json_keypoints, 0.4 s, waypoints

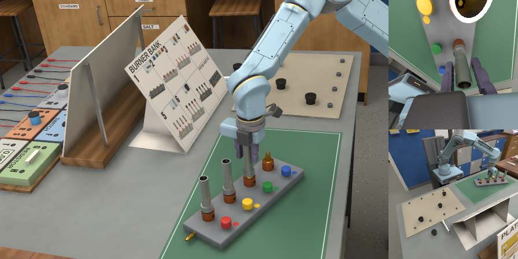R 524 271 112, 0 0 -100, 96 -29 0, 31. Base. Camera 261 1320 860, 31 -80 -52, -95 -30 -11
{"arm": {"points": [523.7, 271.4, 232.3, 499.1, 278.6, 112.3, 548.3, 263.9, 112.3]}, "base": [0.0, 0.0, 0.000]}

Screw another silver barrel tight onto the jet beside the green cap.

{"arm": {"points": [522.6, 265.2, 232.5, 497.5, 260.6, 112.4, 548.1, 269.3, 112.5]}}
